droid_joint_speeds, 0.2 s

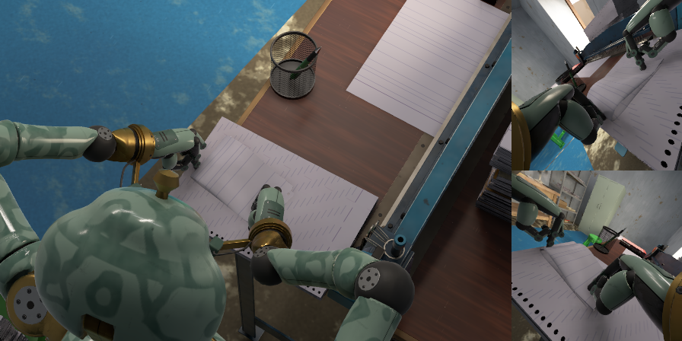R joints 103 1 50 107 22 52 -37, 403 86 35, 13 37 -92, 96 19 21, 0, tips 18 37 67, 15 39 104, 5 36 62. L joints 118 67 27 109 1 0 -77, 418 216 30, 12 -28 -95, -89 39 -23, 0, tips 18 -37 68, 15 -38 104, 5 -37 63. Torso joints 659. Camera -34 -206 1309, 35 23 -91, 54 -84 -1

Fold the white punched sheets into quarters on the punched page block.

[-0.01, -0.08, 0.02, -0.10, 0.07, -0.03, -0.02, 1.00, 0.000, 0.000, 0.000, 0.003, 0.003, 0.005, 0.000, 0.000, 0.000, 0.00, 0.00, 0.00, 0.00, 0.00, 0.00, 0.00, 1.00, 0.000, 0.000, 0.000, 0.000, 0.000, 0.000, 0.000, 0.000, 0.000, 0.000]
